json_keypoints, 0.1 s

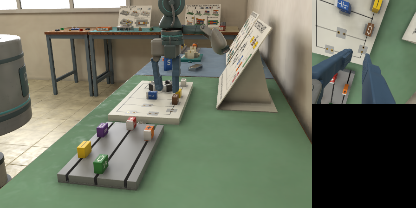R 589 -228 94, 1 0 -100, 84 -54 1, 32. Base. Camera 221 -1076 356, 33 89 -32, 94 -35 -2
{"arm": {"points": [587.7, -227.0, 214.4, 567.6, -213.7, 94.1, 611.2, -241.5, 94.8]}, "base": [0.0, 0.0, 0.000]}

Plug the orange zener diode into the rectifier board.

{"arm": {"points": [552.0, -276.1, 213.9, 531.3, -263.0, 93.6, 574.9, -290.8, 94.2]}}
